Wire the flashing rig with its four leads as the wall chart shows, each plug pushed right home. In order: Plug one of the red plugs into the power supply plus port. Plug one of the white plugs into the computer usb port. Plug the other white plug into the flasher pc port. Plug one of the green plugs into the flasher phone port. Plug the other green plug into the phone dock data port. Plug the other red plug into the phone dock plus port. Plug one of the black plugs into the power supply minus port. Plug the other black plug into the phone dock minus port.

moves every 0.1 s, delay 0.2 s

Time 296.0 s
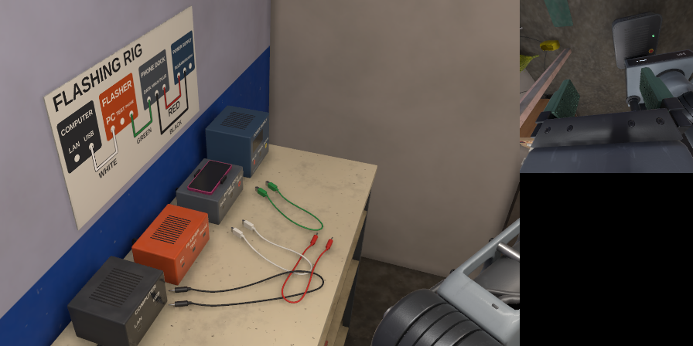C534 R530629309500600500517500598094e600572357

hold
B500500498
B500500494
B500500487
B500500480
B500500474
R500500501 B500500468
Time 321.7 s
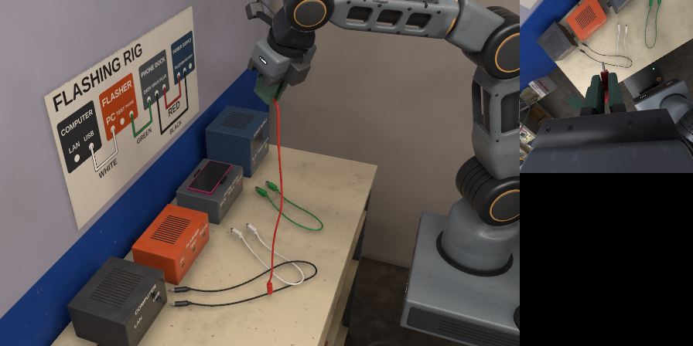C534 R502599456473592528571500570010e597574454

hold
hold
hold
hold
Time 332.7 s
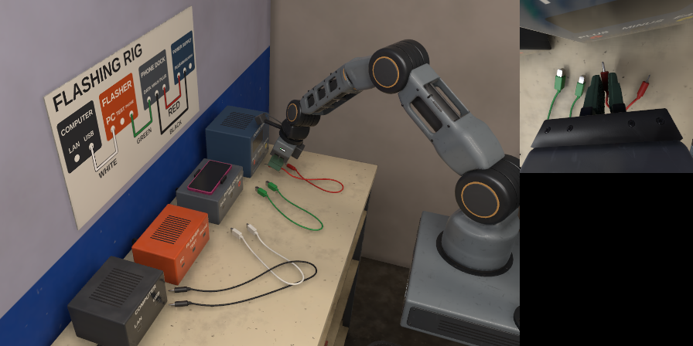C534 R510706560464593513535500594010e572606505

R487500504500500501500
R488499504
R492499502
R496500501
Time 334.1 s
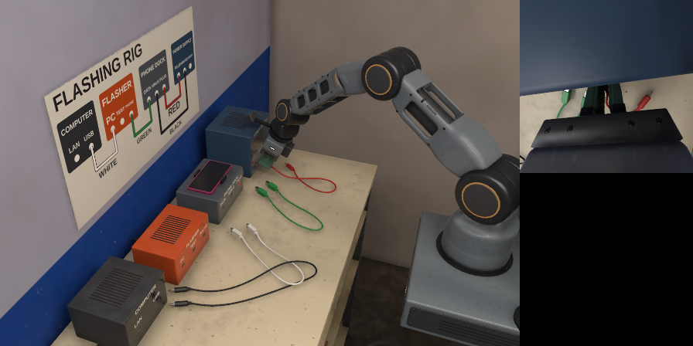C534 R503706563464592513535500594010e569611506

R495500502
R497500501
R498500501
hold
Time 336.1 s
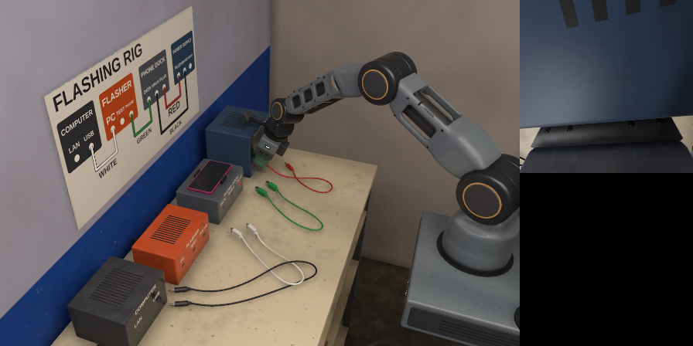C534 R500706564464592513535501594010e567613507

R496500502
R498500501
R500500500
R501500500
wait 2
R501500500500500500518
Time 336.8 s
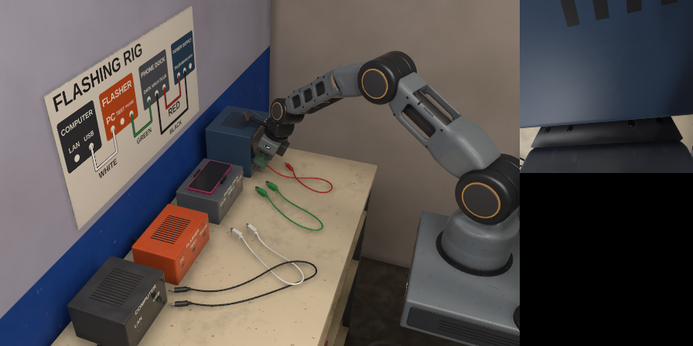C534 R500706564464592513535500594010e567613506

hold
hold
hold
R501500500
hold
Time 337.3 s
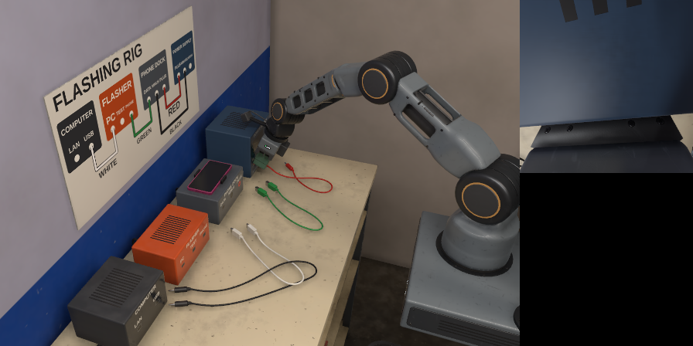C534 R501706564464592513535500594028e567613506

hold
R499500500
hold
hold
hold
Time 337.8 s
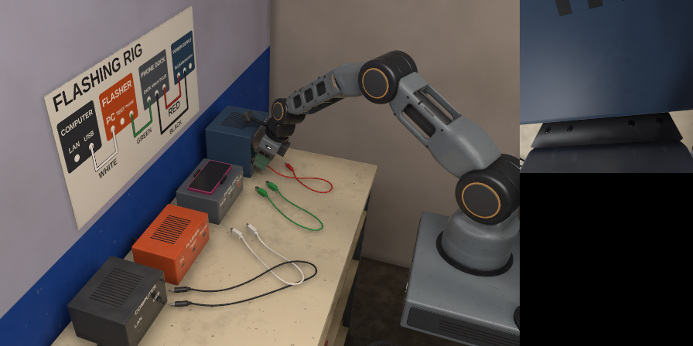C534 R501706564464592513535500594028e567613506

R503494498
R507488496500500499500
R511481492500500498500
R512479488499500497500
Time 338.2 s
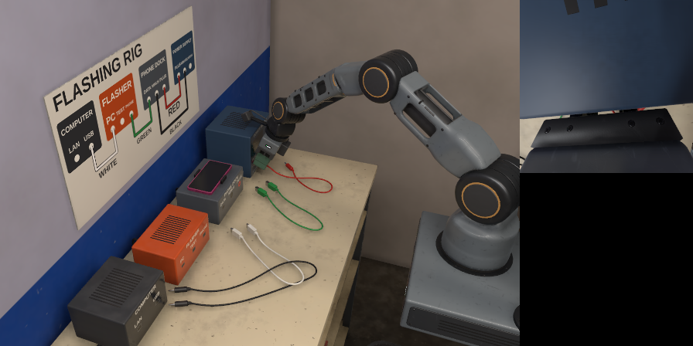C534 R502704563464592513535500594028e569610505

R507483480498501496500
R501490473498502494500
R497495464498504493500
R496496457497506493500
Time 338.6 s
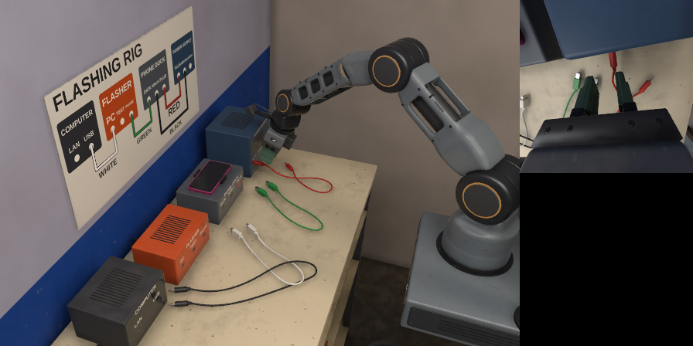C534 R505697555470595512537500593028e570602500

R495498453496508493500
R493499451496508493504
R493500453497508494500
R493501455497507494500
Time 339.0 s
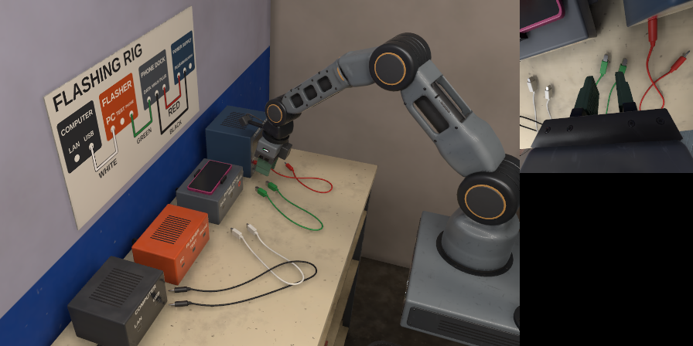C534 R502696533482598510547500588028e568598491

R492503458497507495500
R490505461497506495500
R488507462497506496500
R485510462497506496500
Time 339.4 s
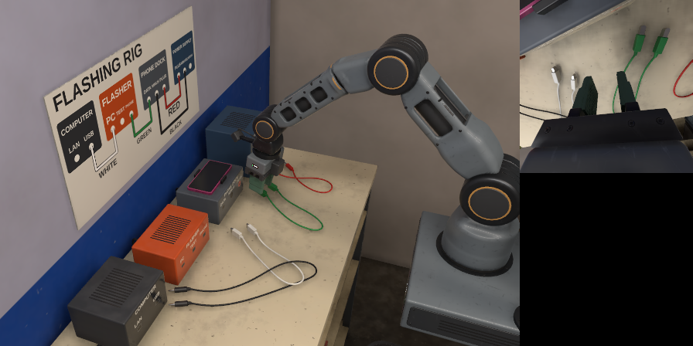C534 R499697518489599508555499584032e564596483

R482513463497506496500
R481514464497506497503
R481514468497505498500
R484512473498504498500
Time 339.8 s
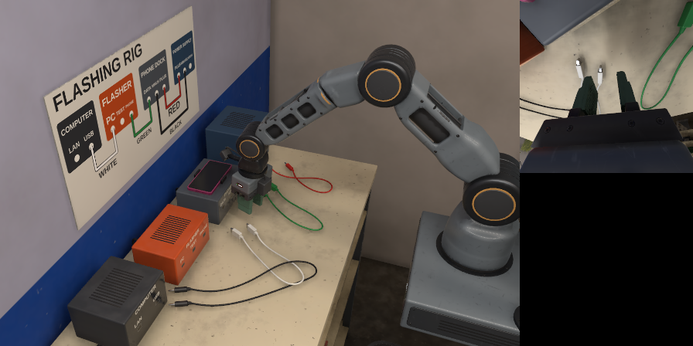C534 R491702502495600505562499578032e558601477

R488509481498503499500
R493506489499502500495
R497503496
R499501499500500500500
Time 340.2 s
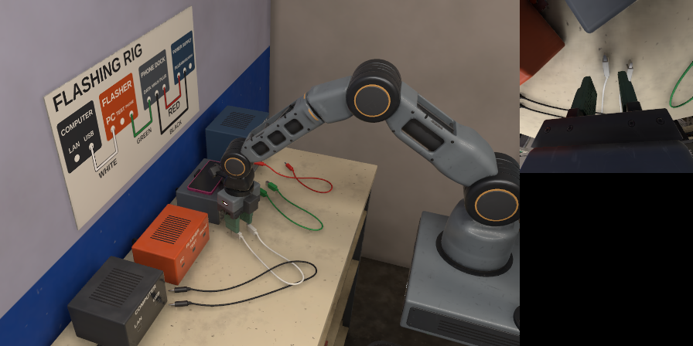C534 R486706493497600503566500575035e553606474

R500500500500500500505
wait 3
R500503500500501500500
R500507500500502500500
R499513500500504500500
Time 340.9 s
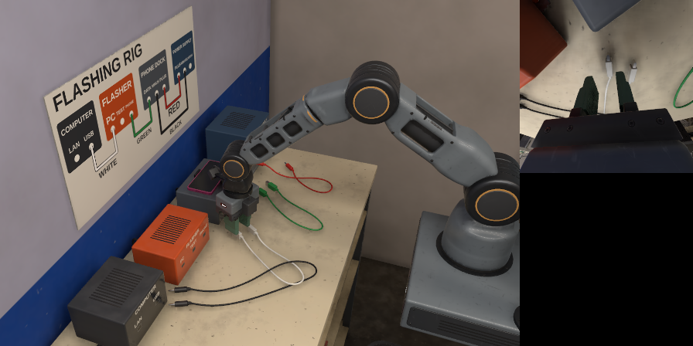C534 R486707493497600503566500575030e553606474

R499516500499505500500
R499513500499504500500
R500509500500502500500
R499503499
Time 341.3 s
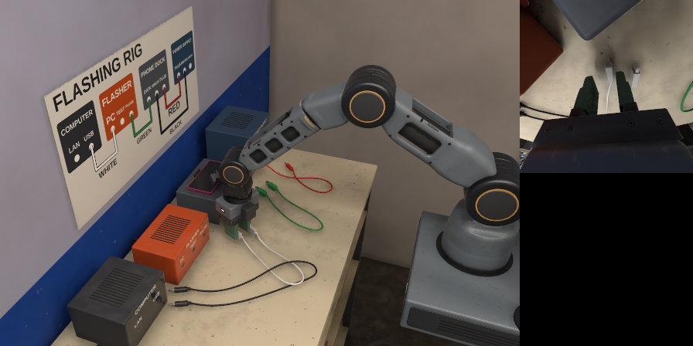C534 R485712493498600502570500571030e551610474

R498501498
R497499498
R498498498
R498498498
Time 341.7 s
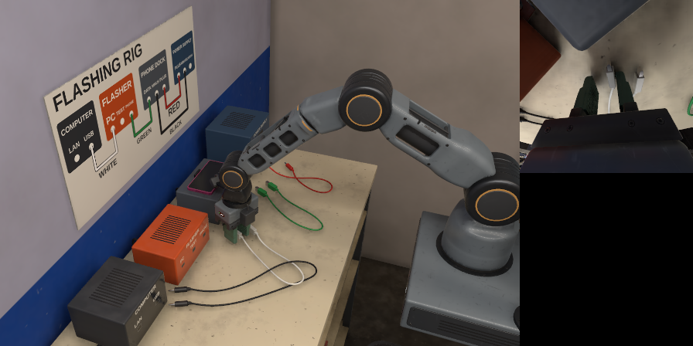C534 R485713492498600502571500570030e550610474

R498499498
R498499498
R498499498
R498500497
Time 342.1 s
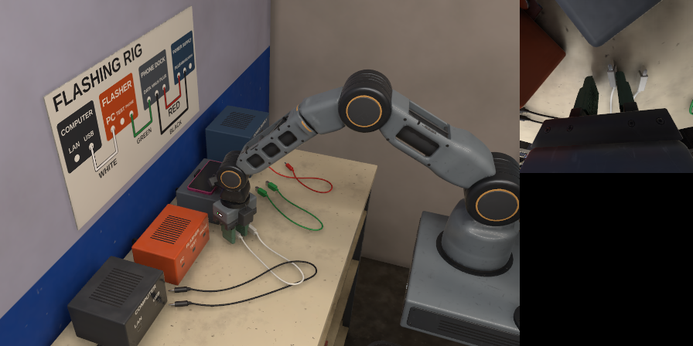C534 R484712492497600502571500570030e550610474

R498500497
R498500499
R499500500
hold
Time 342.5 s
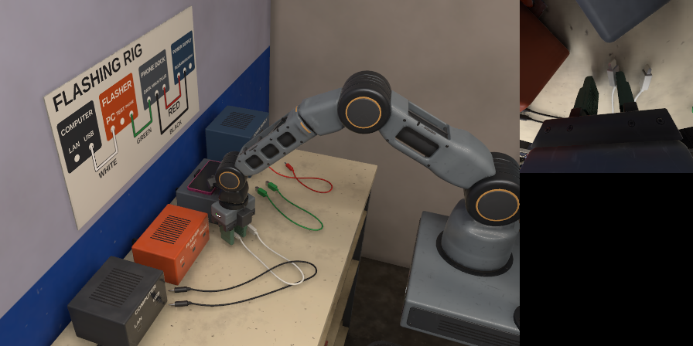C534 R483712491497600502571500570030e549611473

hold
R499500499500501500500
R498500498
R497500497
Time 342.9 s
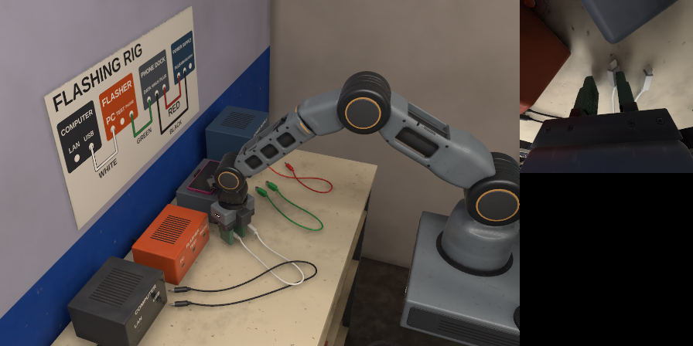C534 R483712491498600502571500570030e549611473

R497501497
R497502497
R498502498
R499501499
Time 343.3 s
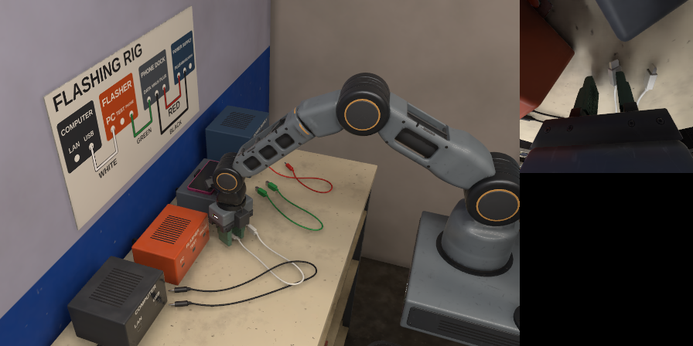C534 R482713489498600502572500570030e549612472

hold
hold
R500500500
hold
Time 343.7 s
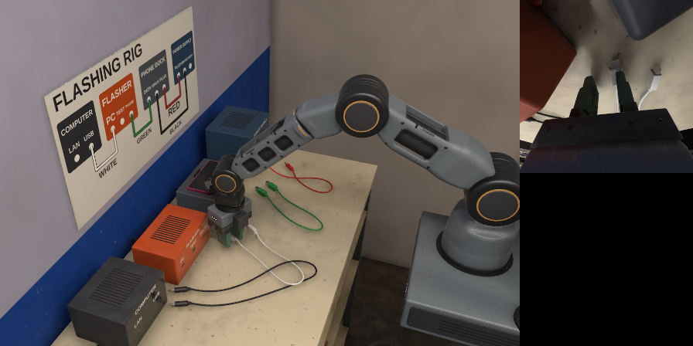C534 R481713489498600502572500570030e548612472

R499501499
R499503498
R499503499
R500501500
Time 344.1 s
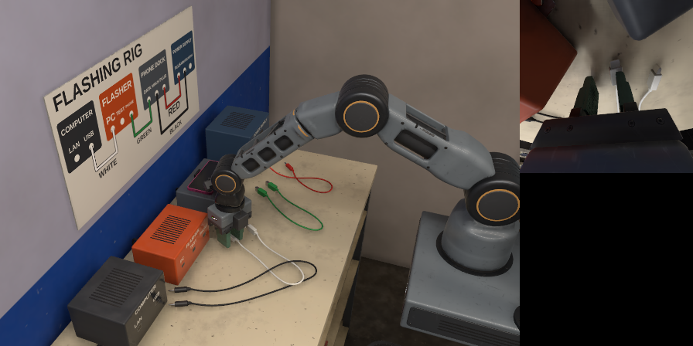C534 R481714488498600502572500570030e548613472

R501498502
R503494504
R506493506
R507495507
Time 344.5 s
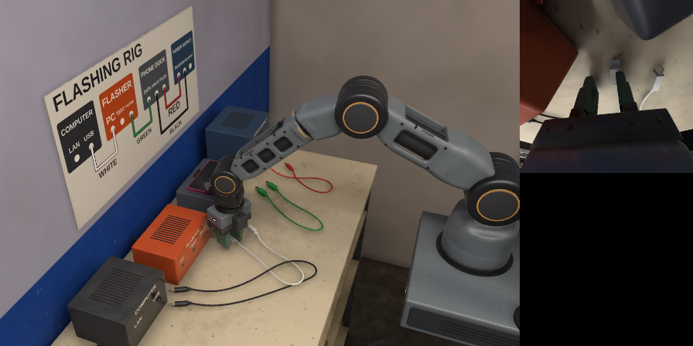C534 R481713489498600502572500570030e549612472

R505498505
R502499502
hold
hold
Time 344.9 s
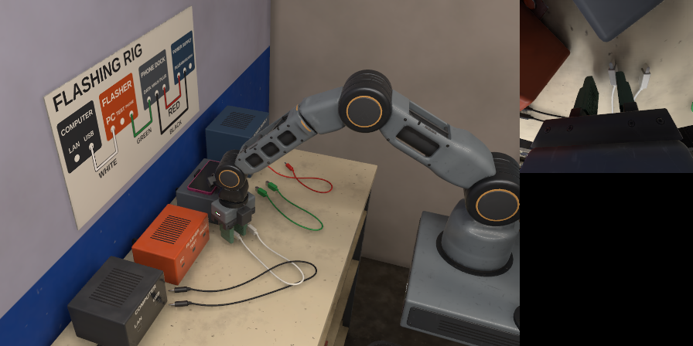C534 R483711491497600502572500570030e550610473

R499500499502500499494
R499501498504500498488
R498501495506500496500
R497501494507500494500
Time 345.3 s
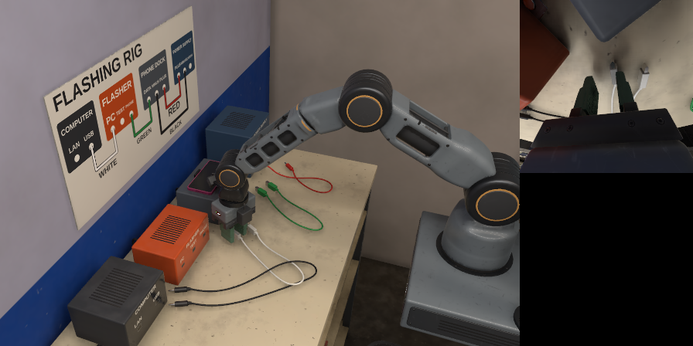C534 R483711491499600504572498570030e549610472

R498501495506500495500
R498501497504500497500
R499505499503500498500
R499509499502500498500
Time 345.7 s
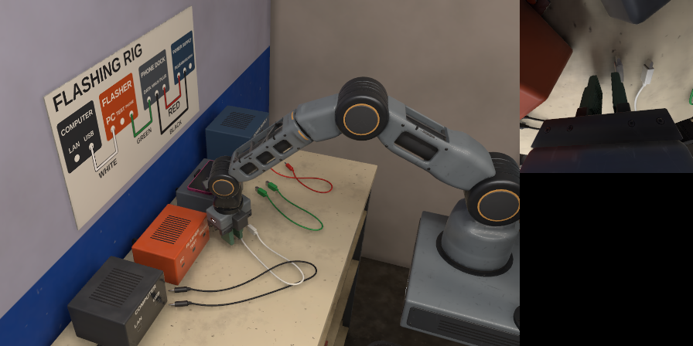C534 R482712489506599513571487569018e547613469

R501507499
R503506502
R505505504
R505504504
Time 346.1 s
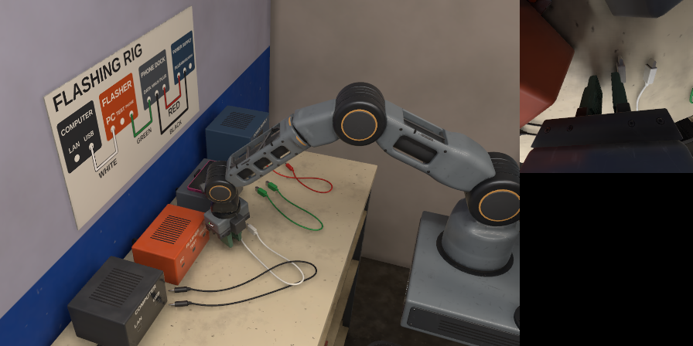C534 R482713489507599515571484569018e546615469

R506503505
R507503507
R506503507
R506504506
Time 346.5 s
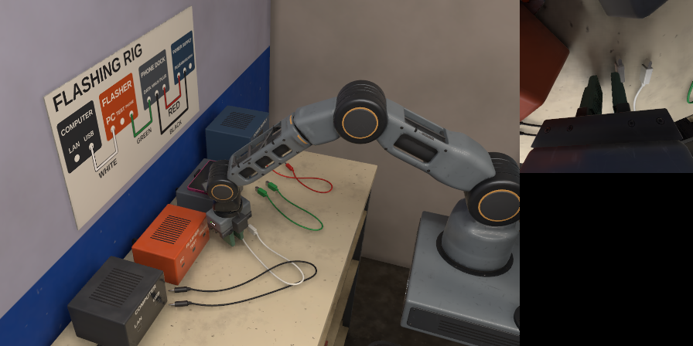C534 R484713490507599515571484569017e547613470

R506505505
R506506505
R507507506
R507507507
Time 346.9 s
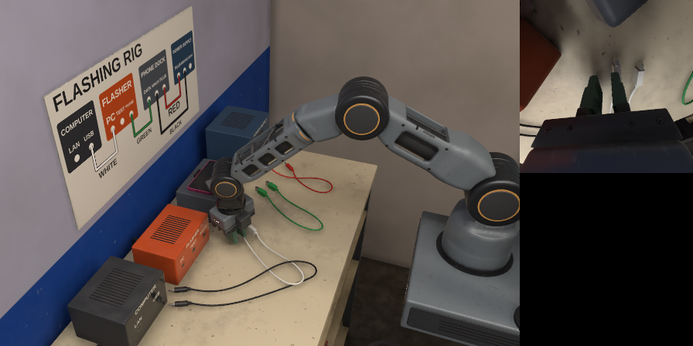C534 R485712492507599515571485569017e548612471

R508507507
R508507507
R509507507
R508507507
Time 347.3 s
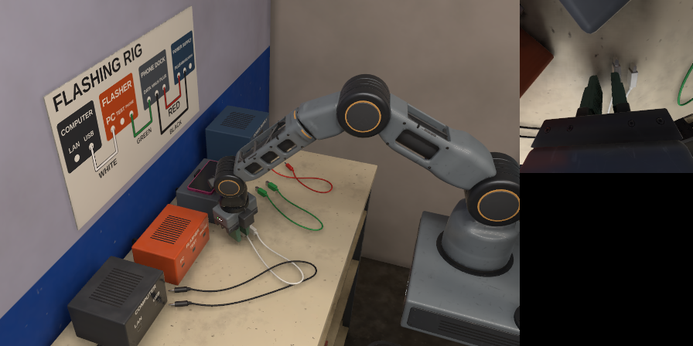C534 R487712494507599515571484569017e549611472

R506507505
hold
hold
R503505502
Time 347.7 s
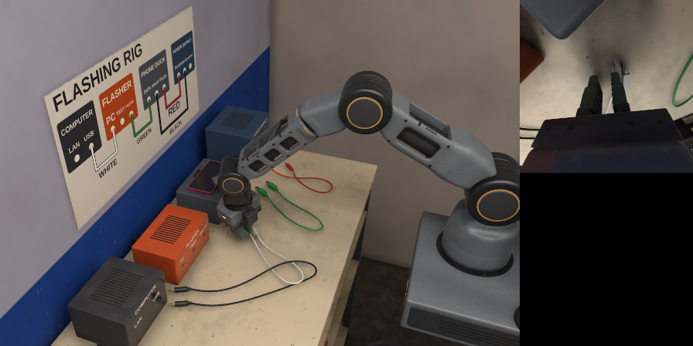C534 R489712495507599515571484569017e550610472

R503503501
R502499501
R501495500
R499493500
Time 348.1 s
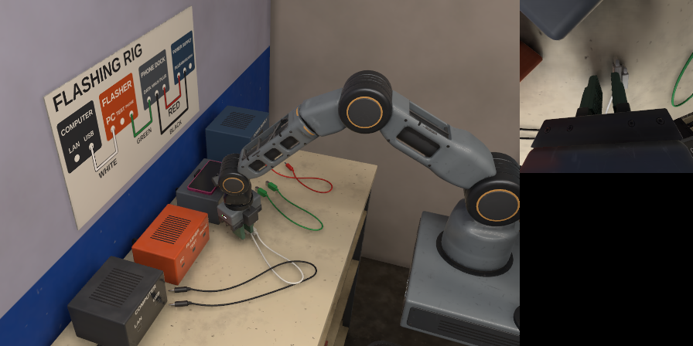C534 R489712495507599515571484569018e550610472

R499495499500500500515
R500498499499501500500
R500500497498502501531
R501500496496503502500
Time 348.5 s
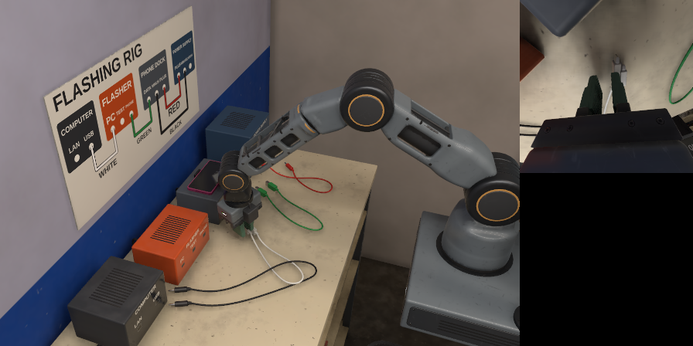C534 R489710495508599514571485568018e550609472

R501500494495504503540
R502500494494505503534
R501501493494504503500
R500501495495503502500
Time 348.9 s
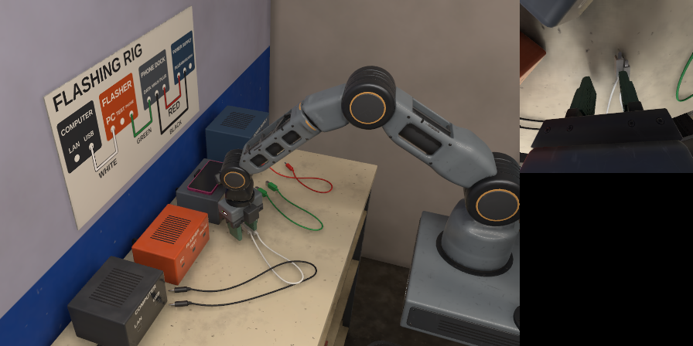C534 R490710492504600506576493565051e551608473

R501501497497502501500
R501502499
R500503500
R500505500
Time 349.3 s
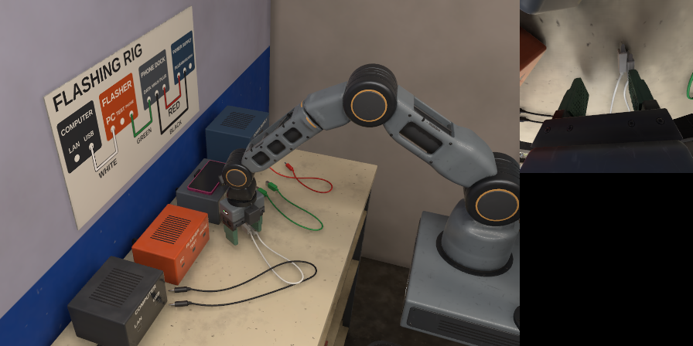C534 R490711491503600503578496563062e552607473

R500505500
hold
R500502500
R501502501
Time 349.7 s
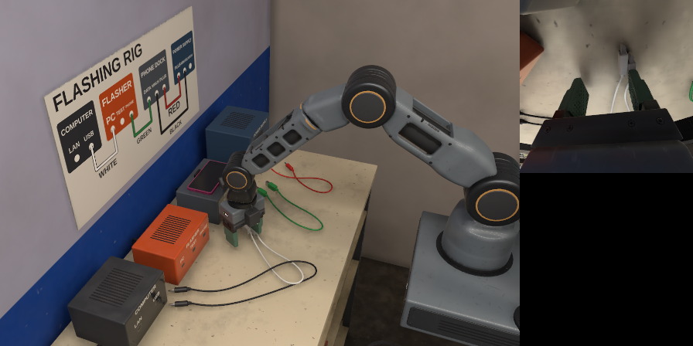C534 R490712491503600503578496563062e551608473

R502502502
R505502505
R508502507
R510502508
R510502509
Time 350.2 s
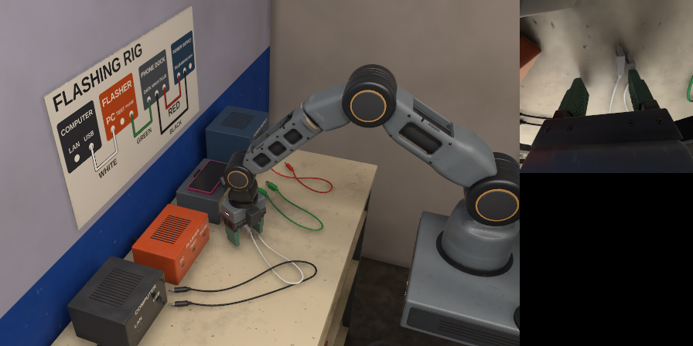C534 R491712493503600503577496563062e552607474

R511502509
R510502508
R510502507
R508502506
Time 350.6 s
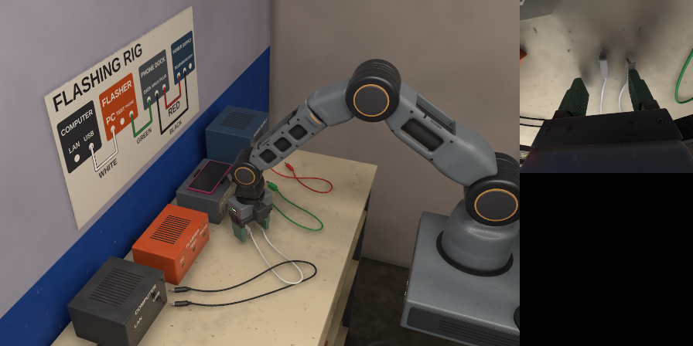C534 R496712496502600503577496563062e554605476

R505503505
R502502503
R501500501
R500496500
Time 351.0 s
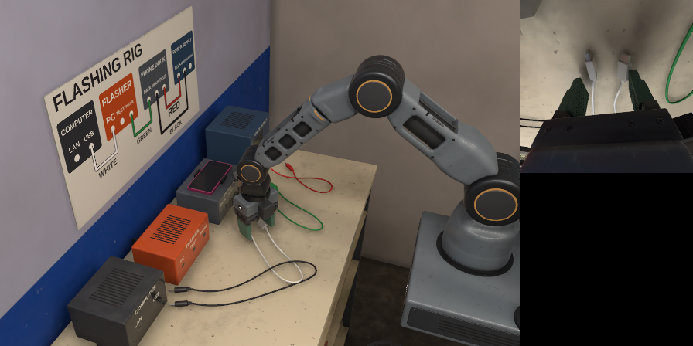C534 R498712498503600503578496563062e555604477

R499493500
R498492499
hold
hold
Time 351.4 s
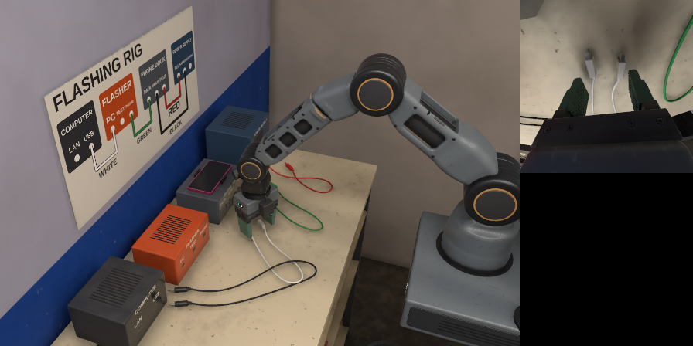C534 R498710498502600503578496563062e556603477

R500499500
hold
R500500500500500500478
R500501501499501501500
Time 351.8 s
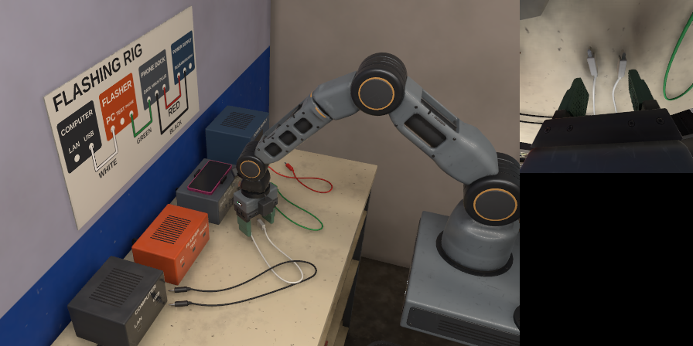C534 R498709498502600503578496563062e556603476

R500501502499502502460
R499500504498502504460
R498501505497503506460
R498501505496504506460
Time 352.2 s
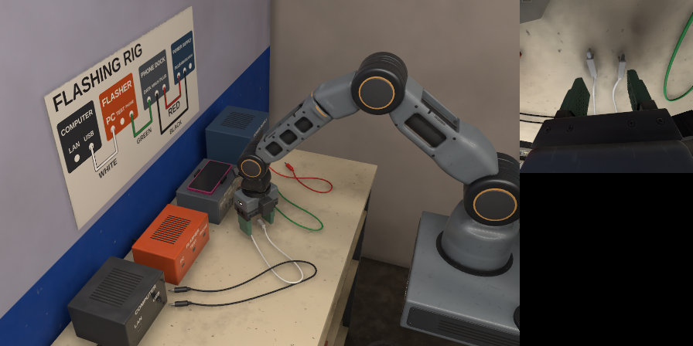C534 R497710499498600500579501561045e557602477

R498501505496504506465
R499501504497503504500
hold
R500500501500501501500
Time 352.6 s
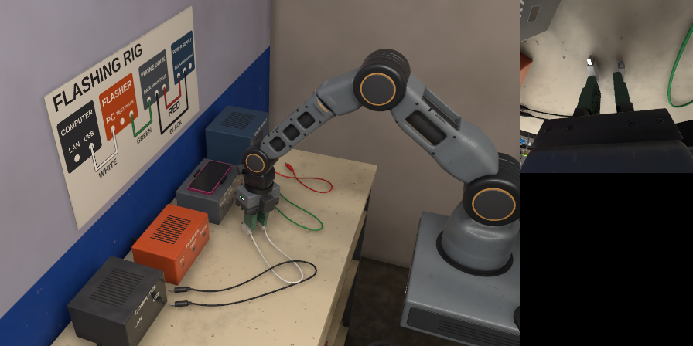C534 R497710500491600496582509557015e558602480

R500500500500500501500
R500503500499500502500
R500506500497500503500
R500508500496500505500
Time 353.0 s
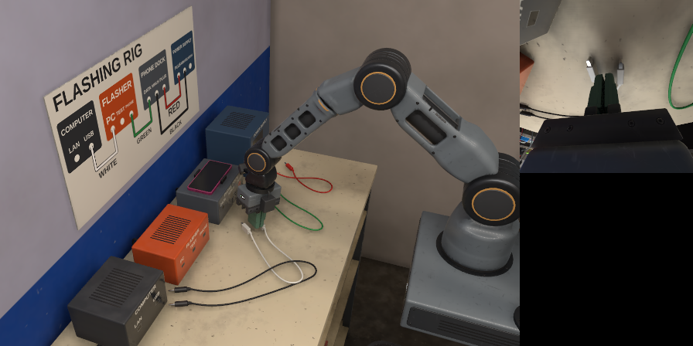C534 R497711501489599495582512556002e558602480

R501507501496500506500
R504506502497500505500
R506504504498500504515
R504503503
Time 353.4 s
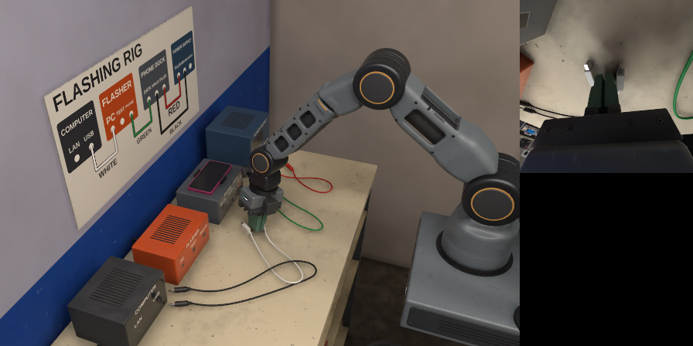C534 R497714501482598490581520556002e559602482

R501501501499500501500
hold
R500500500
hold
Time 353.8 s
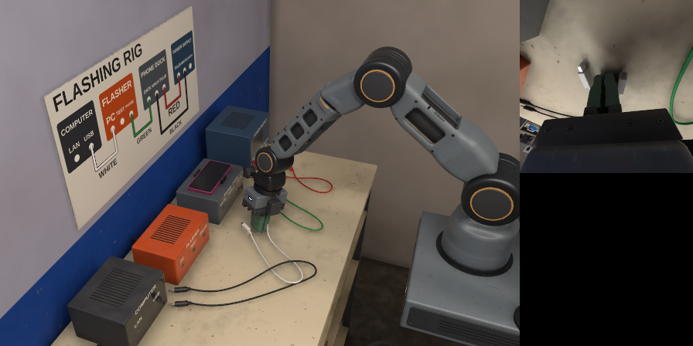C534 R498714502480597489580523555013e559602483

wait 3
R499500500
R499500499
R498500498
R497499498
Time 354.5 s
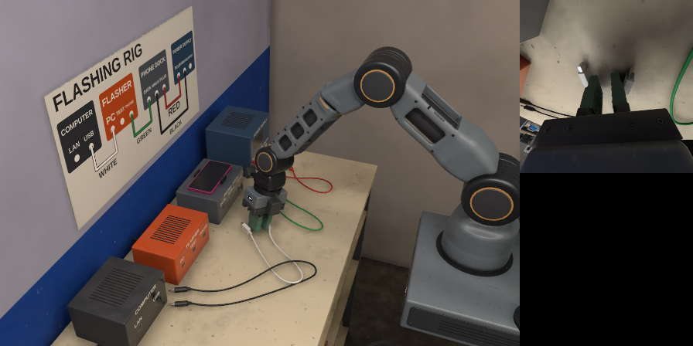C534 R498714502480597489580523555017e559602483

R496498498
R495498497
R495498496
R495499496
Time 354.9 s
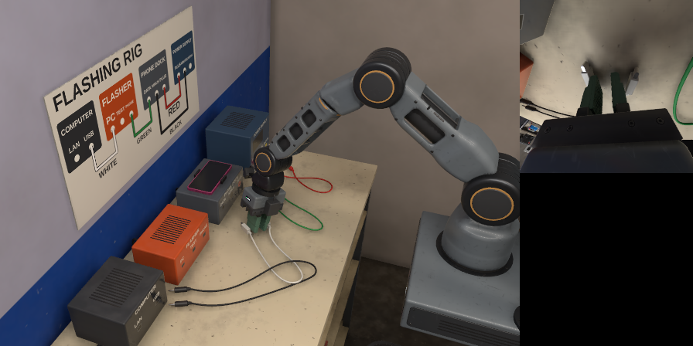C534 R496714501480597489580523555017e558603482

R495499497
R495500497
R496501497
R496502497
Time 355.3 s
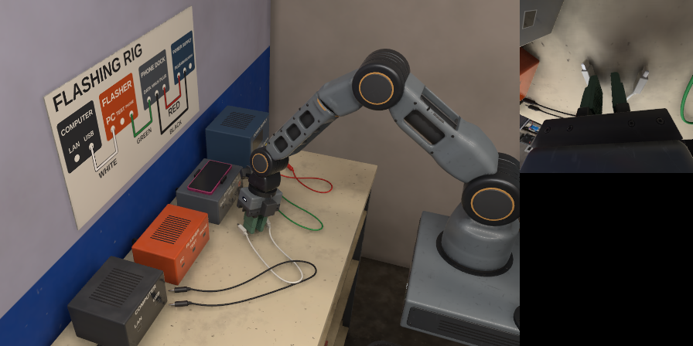C534 R495713499480597489580523555017e558603482

R495501496
R493500495
R492500494
R492501494
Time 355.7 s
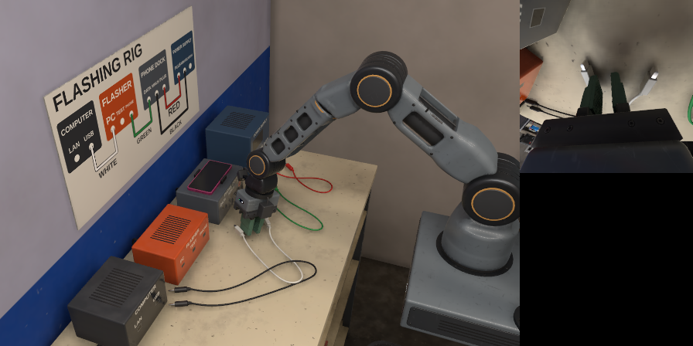C534 R493714498480597489580523555017e556604481

R492501495
R493500495
R495500496
hold
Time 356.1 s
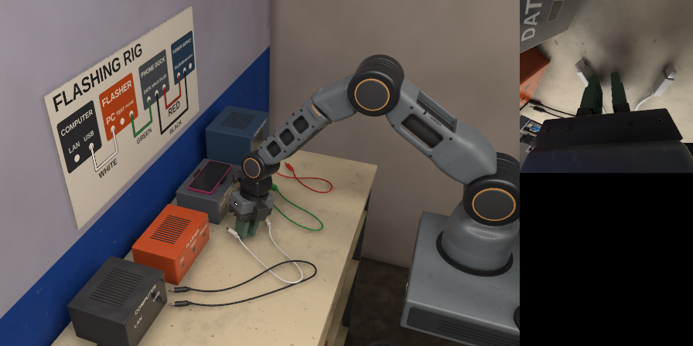C534 R489714496480597489580523555017e555606480

hold
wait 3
R500500501
hold
hold
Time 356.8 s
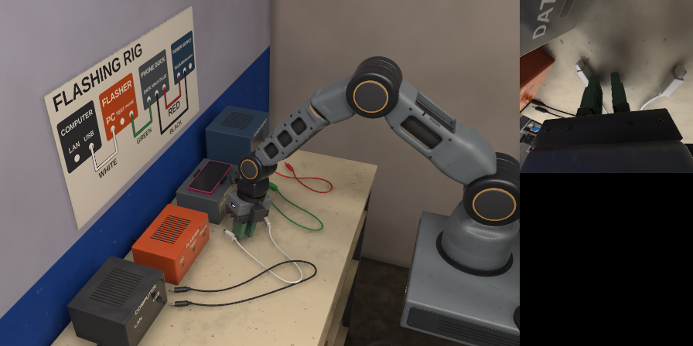C534 R488714495480597489580523555017e555606479

hold
R500497500
R500494500
R500493501
R500494501499499500504
